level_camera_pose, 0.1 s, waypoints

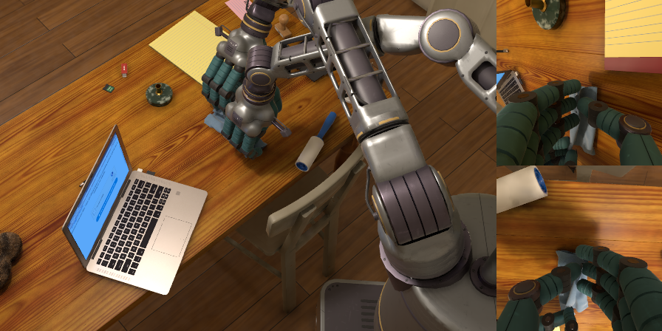R 40 1618 1124, -6 100 6, -71 0 -71, 0, tips 0 -11 230, 37 6 232, 0 15 235, -37 7 232. L -43 1626 1267, -37 82 -43, 61 57 55, 0, tips 0 11 229, 37 -9 232, 0 -16 234, -37 -11 232. Camera 1679, 2 84 54, 100 -2 0
R510905531494600506429500429000t500500500i500500500m500500500r500500500 L489907567463582457561557555000t500500500i500500500m500500500r500500500

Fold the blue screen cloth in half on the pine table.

R513898534496600504429500429000t500507497i500501500m500492497r500501500 L490903568469587461564549559000t500496498m500506497r500502499
